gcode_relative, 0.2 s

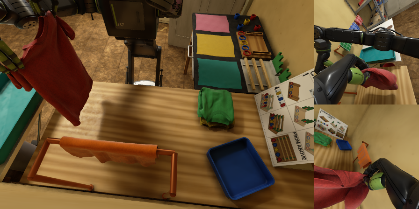R 597 -196 493, 11 19 -98, 49 84 22, 0, tips 16 47 121, 21 59 126, 4 54 124, -12 51 121, -28 53 109. L 361 -201 491, 5 -7 -100, -51 86 -9, 0, tips 18 -48 121, 23 -61 126, 5 -55 124, -13 -51 122, -28 -53 109. Base. Camera 872 235 812, -51 -6 -86, -12 99 0

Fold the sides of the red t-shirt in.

T1 G91 G1 X-1.0 Y-0.2 Z0.4 A0.0 B0.0 C0.0 S0.3
T2 G91 G1 X-1.2 Y-0.4 Z0.2 A0.0 B0.0 C0.0 S0.1
M100 (base) 2.0 0.3 0.0
